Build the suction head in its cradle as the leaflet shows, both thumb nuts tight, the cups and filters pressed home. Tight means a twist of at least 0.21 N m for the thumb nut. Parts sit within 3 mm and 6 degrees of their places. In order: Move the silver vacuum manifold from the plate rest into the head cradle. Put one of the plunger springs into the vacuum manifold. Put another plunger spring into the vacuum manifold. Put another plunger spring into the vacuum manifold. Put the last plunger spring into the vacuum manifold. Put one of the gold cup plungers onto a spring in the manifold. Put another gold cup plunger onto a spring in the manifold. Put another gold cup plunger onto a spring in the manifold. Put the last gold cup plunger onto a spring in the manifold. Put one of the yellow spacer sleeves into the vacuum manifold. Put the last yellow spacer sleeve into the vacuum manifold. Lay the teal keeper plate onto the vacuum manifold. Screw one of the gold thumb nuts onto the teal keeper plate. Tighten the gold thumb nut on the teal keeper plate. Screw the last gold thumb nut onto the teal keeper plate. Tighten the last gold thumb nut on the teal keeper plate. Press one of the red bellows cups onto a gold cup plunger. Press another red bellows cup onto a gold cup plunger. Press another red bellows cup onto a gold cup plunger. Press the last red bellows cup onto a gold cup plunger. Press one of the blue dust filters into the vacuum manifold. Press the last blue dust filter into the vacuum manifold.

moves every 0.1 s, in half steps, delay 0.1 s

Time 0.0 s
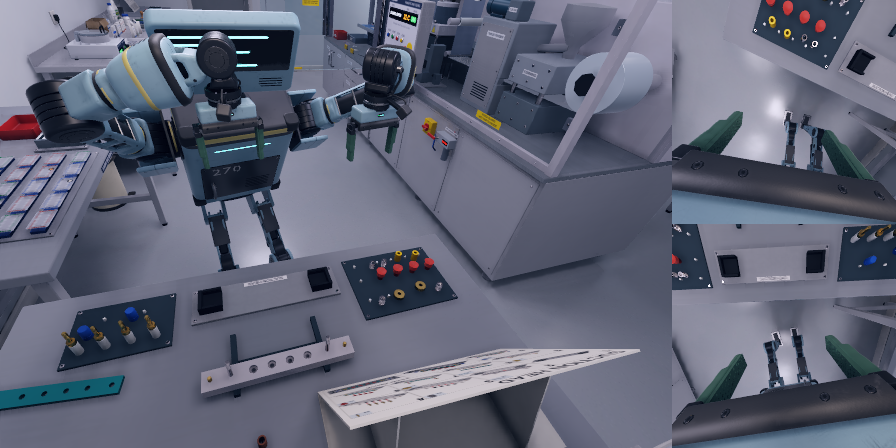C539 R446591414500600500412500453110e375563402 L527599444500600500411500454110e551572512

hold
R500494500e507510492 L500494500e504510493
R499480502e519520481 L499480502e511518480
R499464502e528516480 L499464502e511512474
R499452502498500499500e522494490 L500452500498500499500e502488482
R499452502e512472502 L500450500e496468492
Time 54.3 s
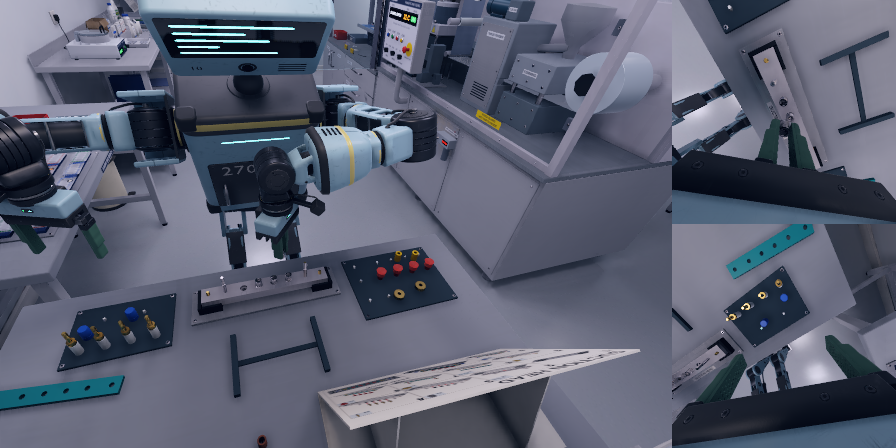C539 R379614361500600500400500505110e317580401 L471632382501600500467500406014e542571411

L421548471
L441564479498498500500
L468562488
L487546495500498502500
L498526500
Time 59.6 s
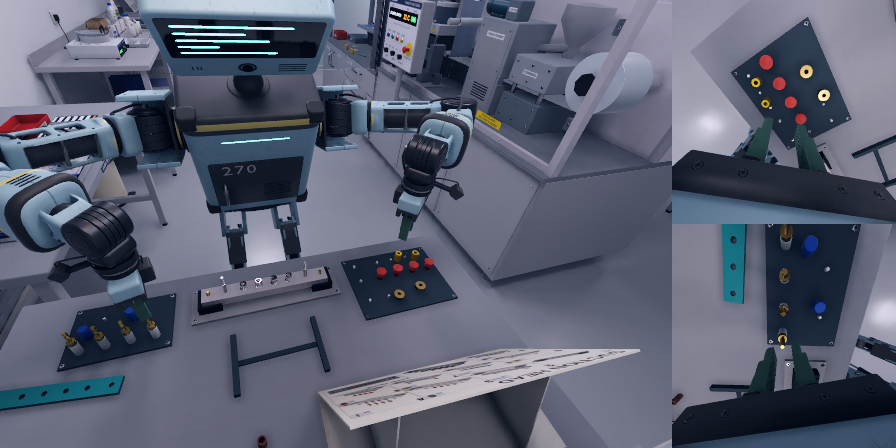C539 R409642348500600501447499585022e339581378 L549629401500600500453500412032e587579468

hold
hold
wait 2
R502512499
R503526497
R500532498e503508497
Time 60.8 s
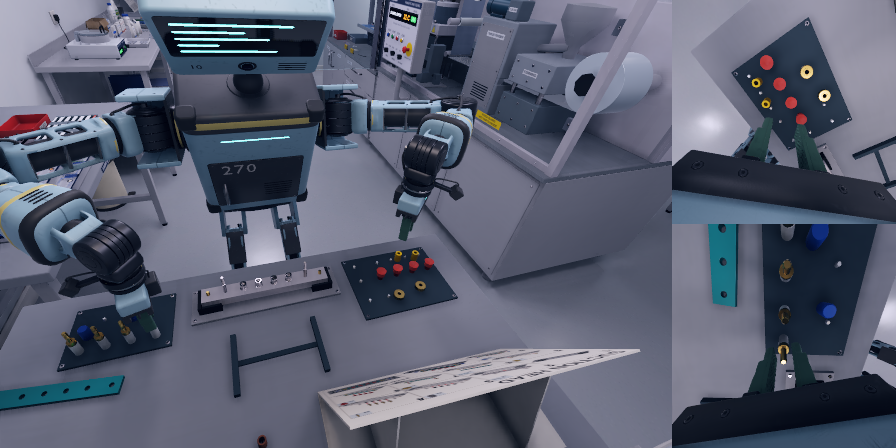C539 R410651348500600500447500585022e340583377 L549629401500600500453500412032e587579468

hold
R500496500
R500500502500500500478
hold
hold
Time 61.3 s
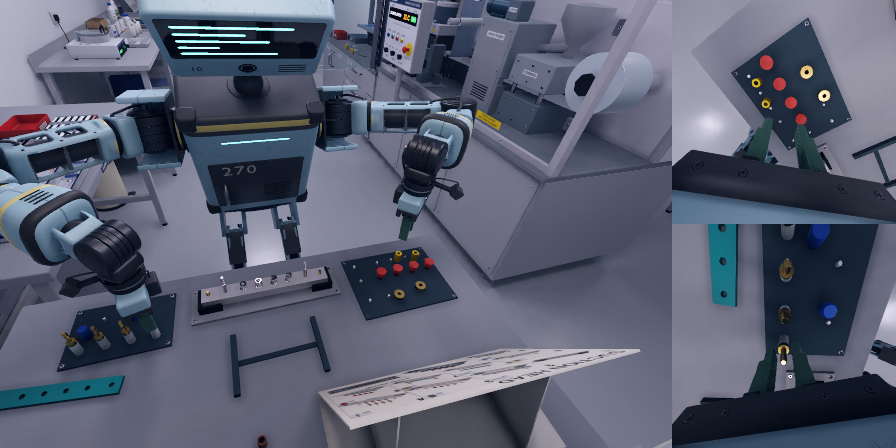C539 R410652348500600500447500585014e340584377 L549629401500600500453500412032e587579468

hold
hold
hold
R500478500
R500456498
R500440500
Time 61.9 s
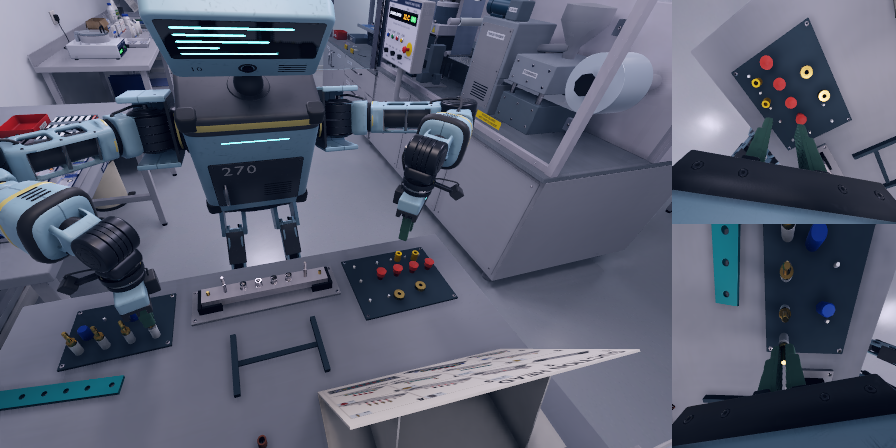C539 R410648348500600500447500585007e340583378 L549629401500600500453500412032e587579468

R504434501
R524444512
R549458525
R572472535e554472475
R585480540
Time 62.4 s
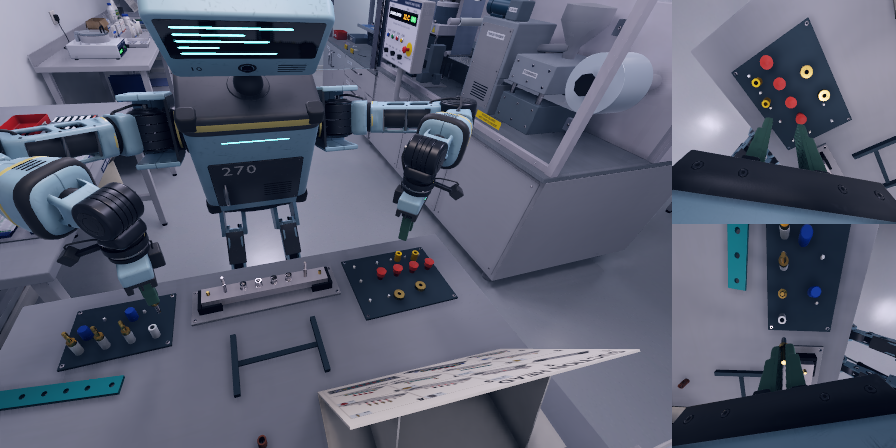C539 R417634351500600500447500585007e343578376 L549629401500600500453500412032e587579468

R589486546
R591492546
R591496546
R591498546e586484479
R589500546e589486484
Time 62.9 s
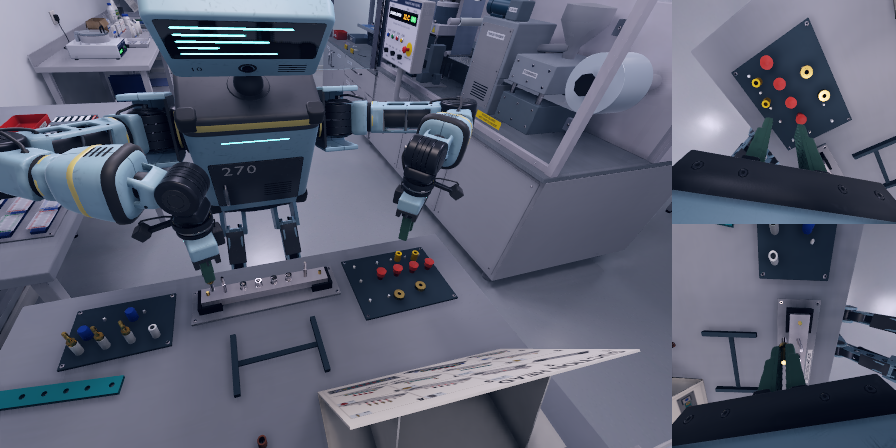C539 R442631364499600500447500585007e363573368 L549629401500600500453500412032e587579468

R589500546e590490488
R591504546e593492493
R590506544
R586512543
R577512538
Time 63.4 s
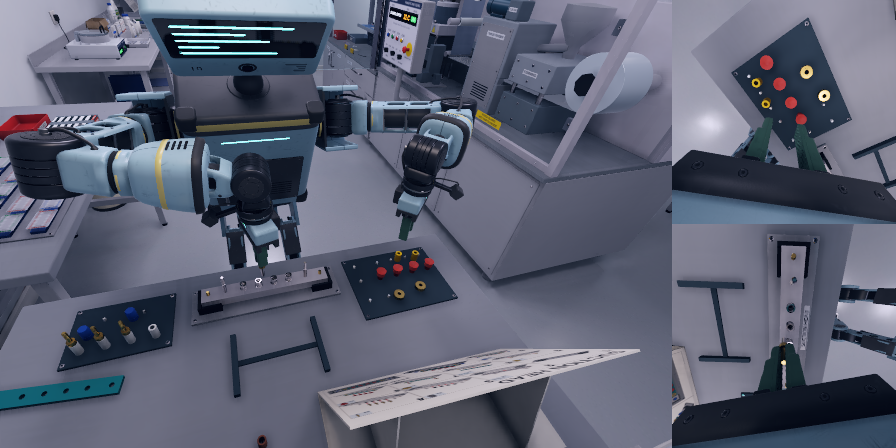C539 R467632377499600500447500585007e389570366 L549629401500600500453500412032e587579468

R557516529
R534516519
R515510508
hold
R500500500
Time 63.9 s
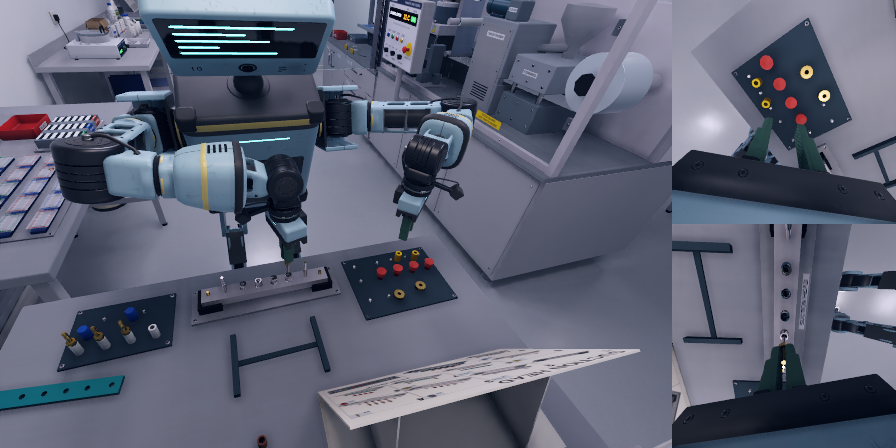C539 R478636382500600500447500585007e403572367 L549629401500600500453500412032e587579468

hold
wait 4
R500510500
R500522500
R500524500
R500516500
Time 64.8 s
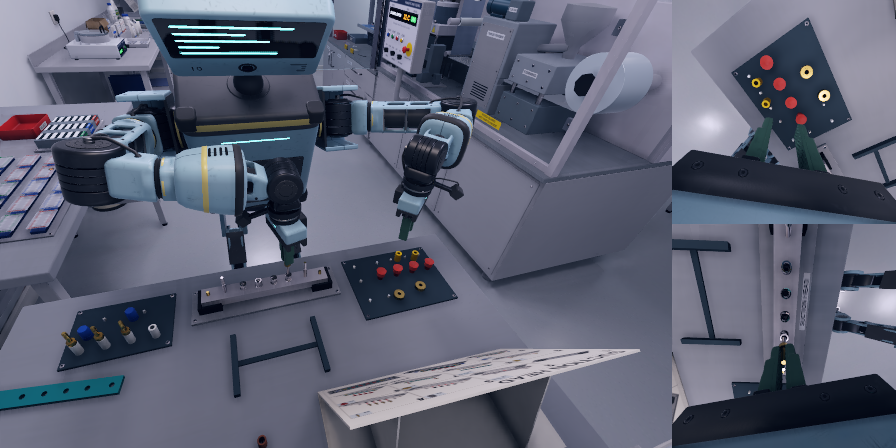C539 R478638383500600500447500585007e403573367 L549629401500600500453500412032e587579468

R500508500
hold
hold
R500514500
R500528500
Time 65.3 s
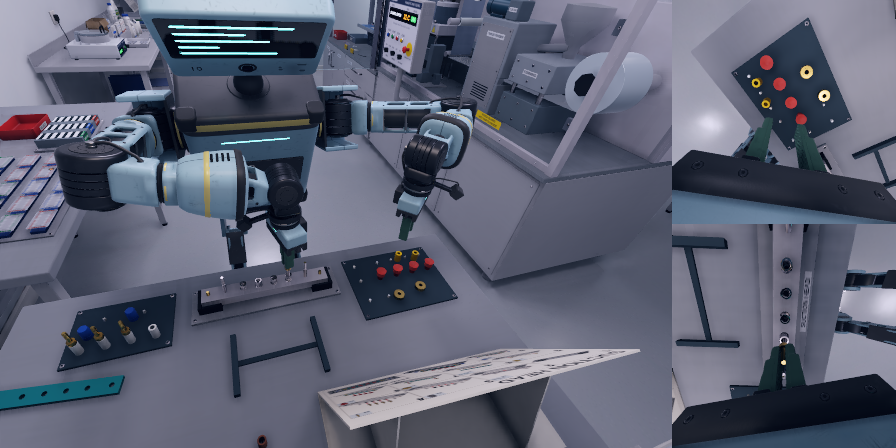C539 R478640383500600500447500585007e403575367 L549629401500600500453500412032e587579468

R500530500
R500522500e500502500
R498512500e502500500
R500504500
hold
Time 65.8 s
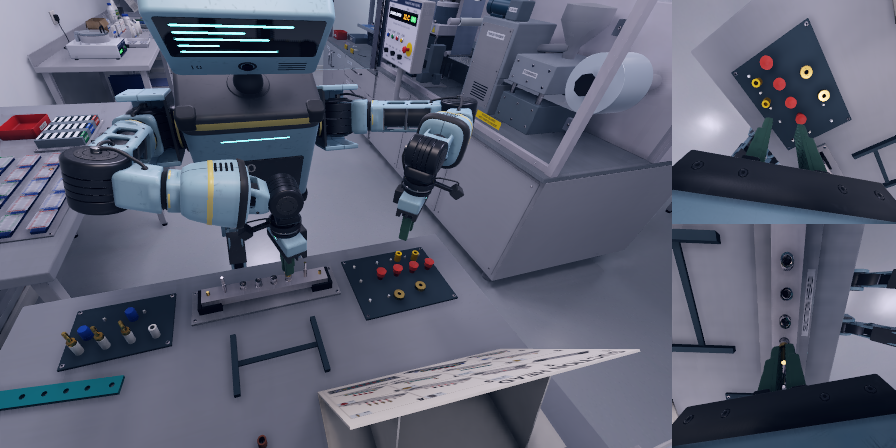C539 R478646383500600500447500585007e404577366 L549629401500600500453500412032e587579468

hold
R500500500
hold
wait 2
R500500500500500500515
hold
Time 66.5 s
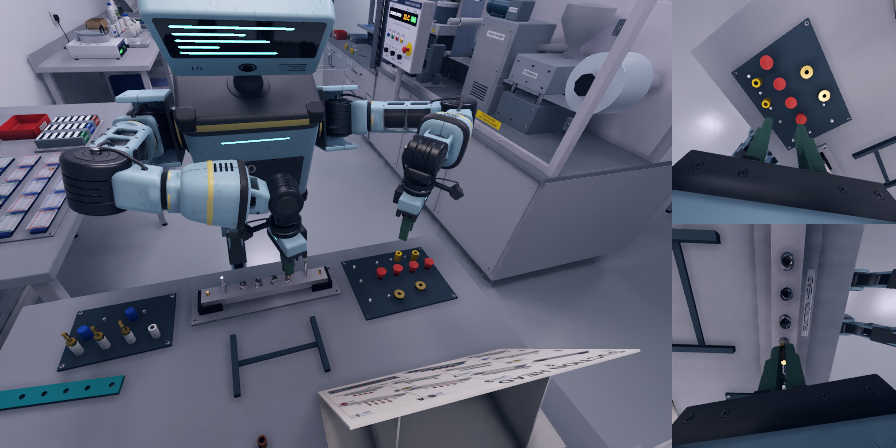C539 R478646383500600500447500585007e404577366 L549629401500600500453500412032e587579468

hold
hold
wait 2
R500480500
R500458500
R500442500
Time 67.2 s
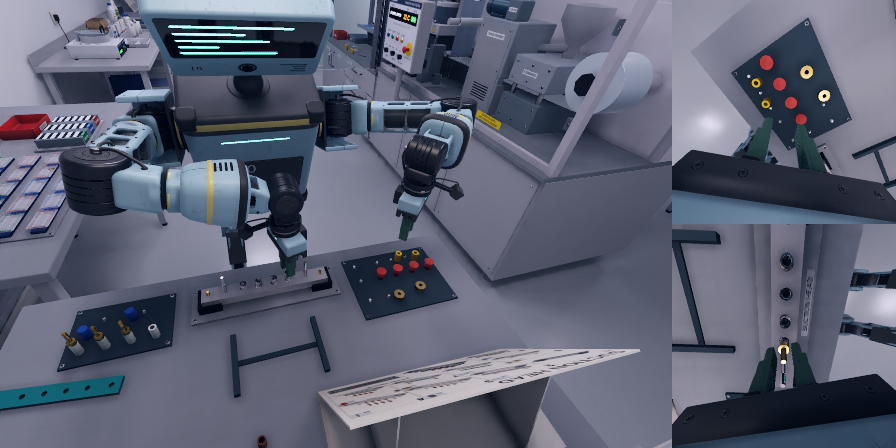C539 R478645383500600500447500585022e404576366 L549629401500600500453500412032e587579468

R496438499
R474448487
R450464477
R426480465
R412490457e406494497
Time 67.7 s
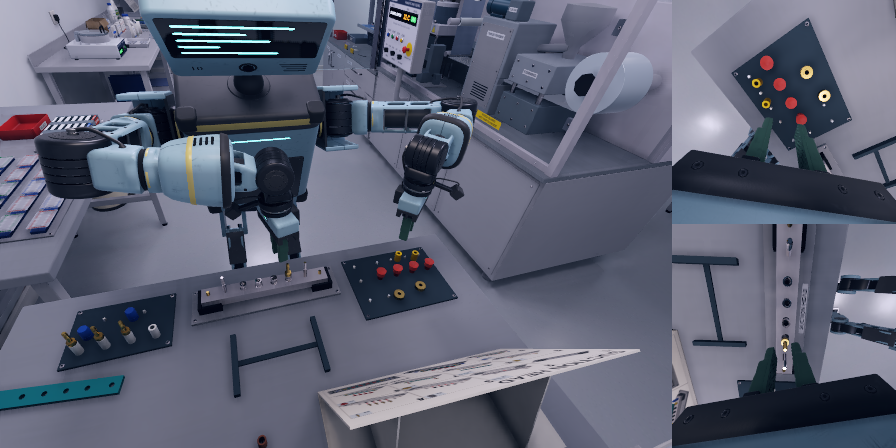C539 R472631380500600500447500585022e396570367 L550629401500600500453500412032e587579468

R406496455
R406498455
R406504455
R406506455
R406508455
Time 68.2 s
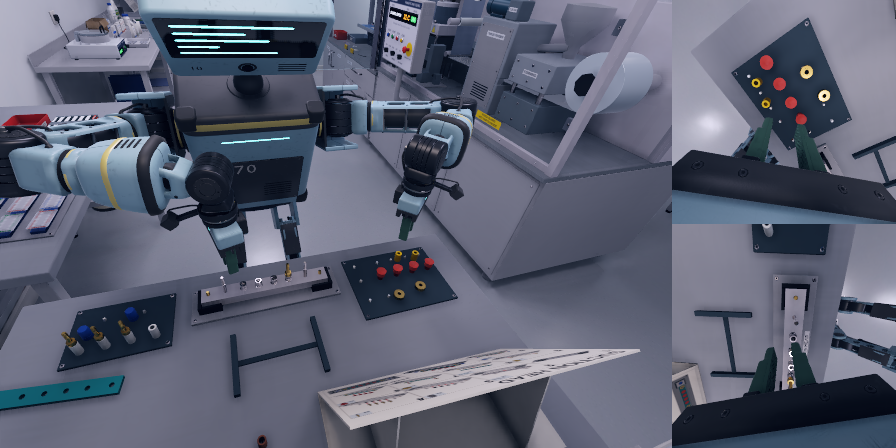C539 R447629368500600500447500585022e370571367 L549629401500600500453500412032e587579468

R406510455e417514526
R406514455e420512531
R408514456e428512533
R408518456
R410520456
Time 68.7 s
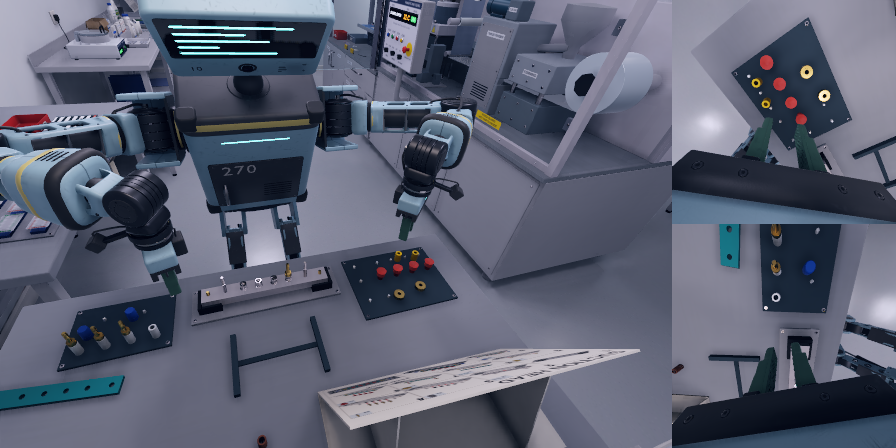C539 R421633355500600500447500585022e347575375 L549629401500600500453500412032e587579468

R413526459
R423530464500500502500
R447532474
R470528486
R487516495
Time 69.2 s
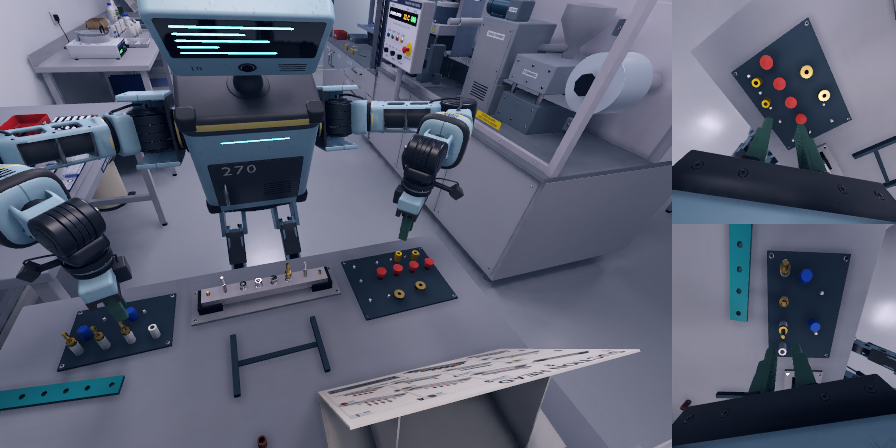C539 R400640345500600500447500585022e333581383 L549629401500600500453500412032e587579468

hold
hold
hold
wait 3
R500514500
R500526500
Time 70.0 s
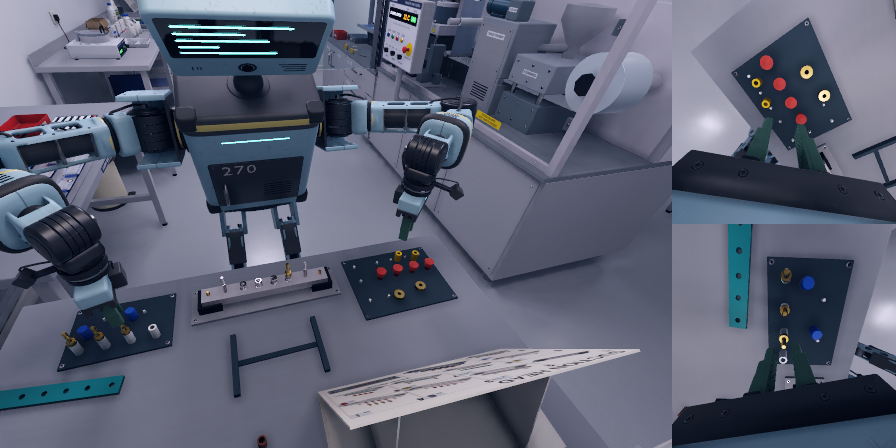C539 R398642344500600500447500585022e332582383 L549629401500600500453500412032e587579468

R500532500
R500532498
R500530500e503506497
R500522500e502498499
R500510500
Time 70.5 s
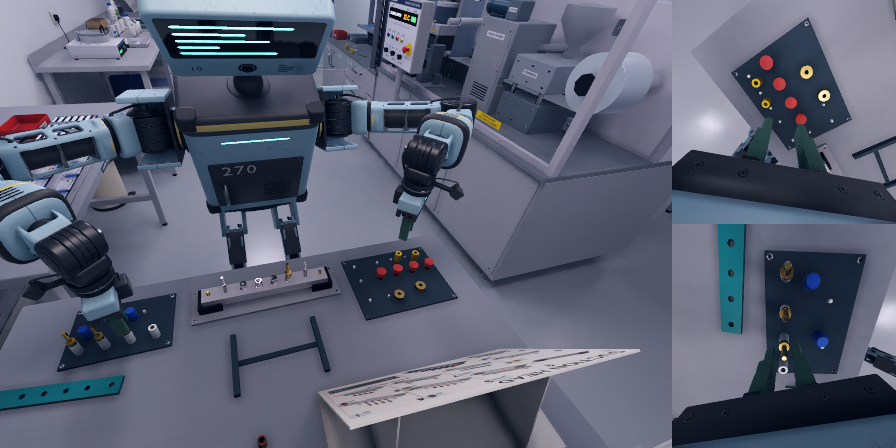C539 R398650344499600500447499585022e333585382 L549629401500600500453500412032e587579468

R500502500
hold
R500500500
R500500500500500500478
hold
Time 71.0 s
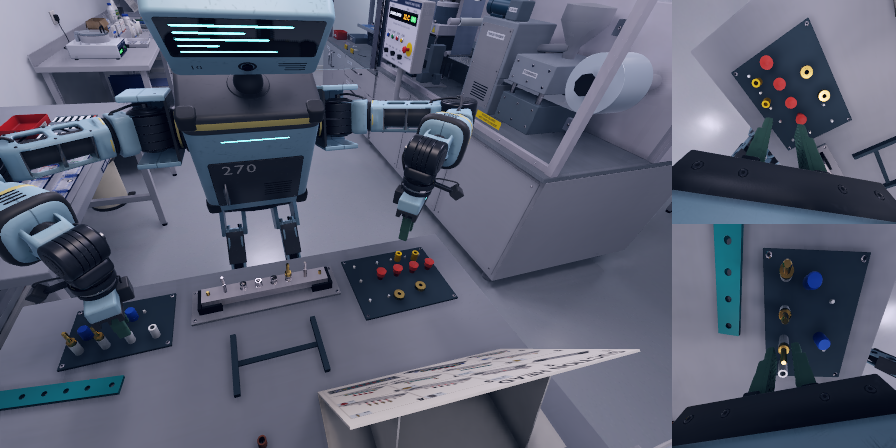C539 R398652344500600500447500585022e333585383 L549629401500600500453500412032e587579468

hold
hold
hold
hold
R500476500
R500448500
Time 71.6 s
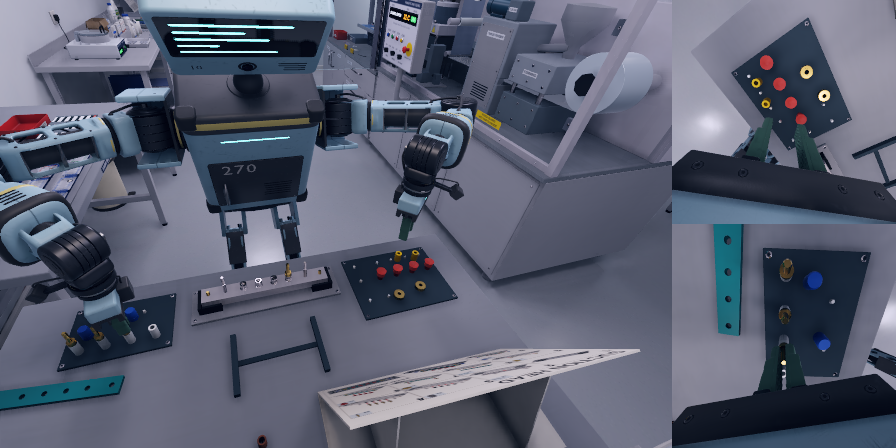C539 R398651344499600500447499585007e333585382 L549629401500600500453500412032e587579468

R500426498
R504420501
R526428513
R551444526
R575460536e542470474
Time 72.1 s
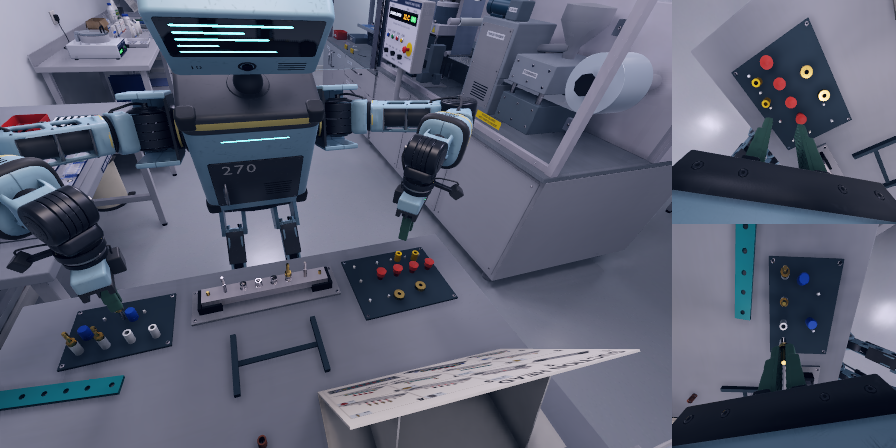C539 R402632346500600500447500585007e333579383 L549629401500600500453500412032e587579468

R590470544e554468468
R597480548e563476464
R597486548e571478464
R597492548e574478467
R599498550e580484469
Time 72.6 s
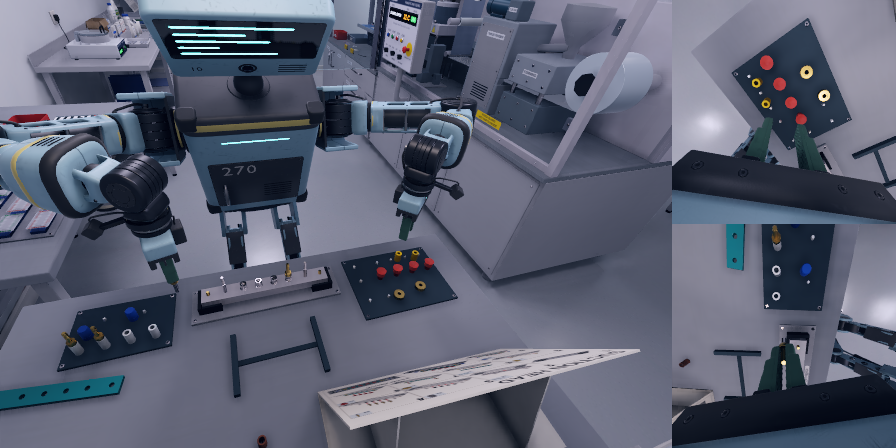C539 R427625358499600500447500585007e350572374 L549629401500600500453500412032e587579468

R599502550e586488472
R597504548500500498500e592486478
R597510548e595490483
R595514547
R588524545
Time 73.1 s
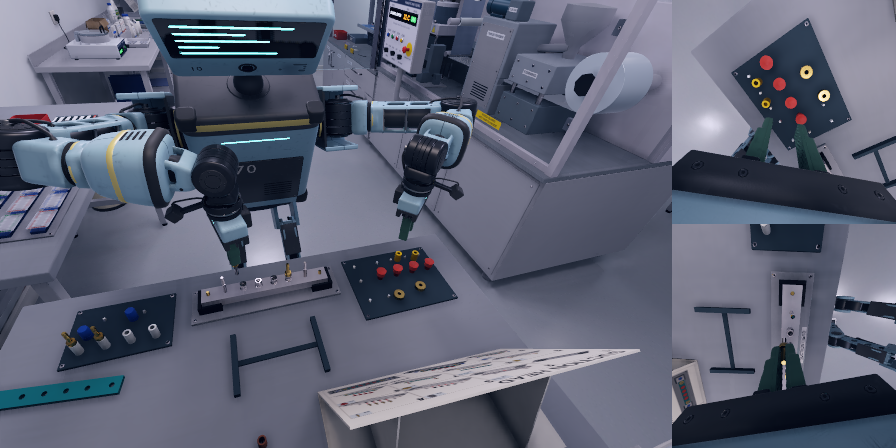C539 R454627372499600500447499585007e375568367 L549629401500600500453500412032e587579468

R579530539
R555538528
R529536516
R509520504
hold
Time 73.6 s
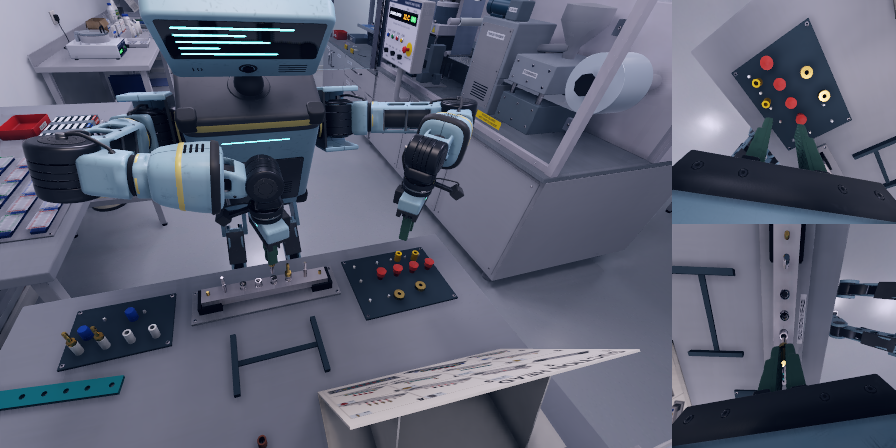C539 R469636380499600500447499585007e394571366 L549629401500600500453500412032e587579468

R500500500
hold
hold
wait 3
R500510500
R500520500
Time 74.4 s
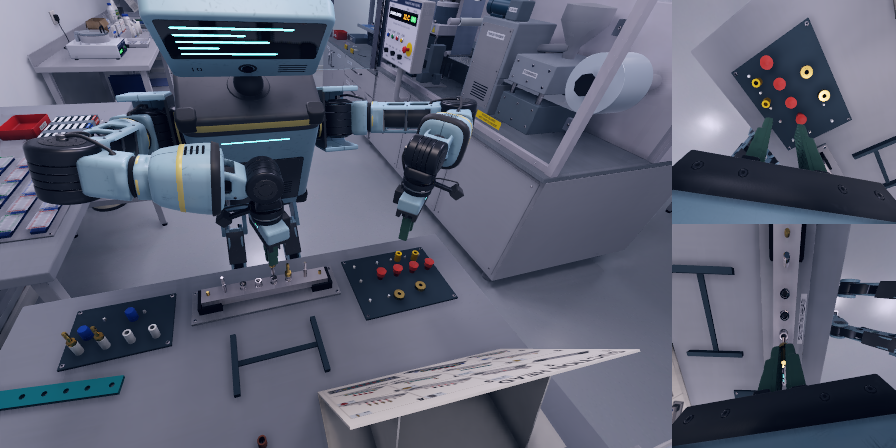C539 R469636380500600500447500585007e394572366 L549629401500600500453500412032e587579468

R500522500
R500518500
hold
hold
hold
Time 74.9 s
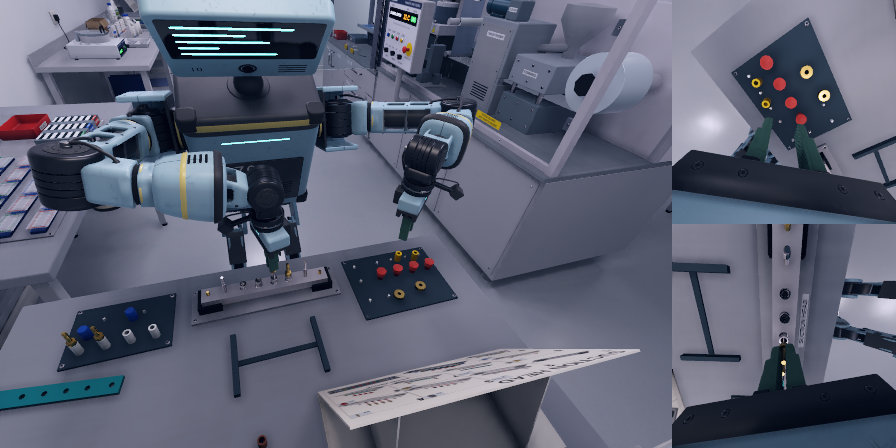C539 R469640380500600500447500585007e394574365 L549629401500600500453500412032e587579468

R500514500
R500528500e500510498
R500530500e504508499
R500524500
R500514500
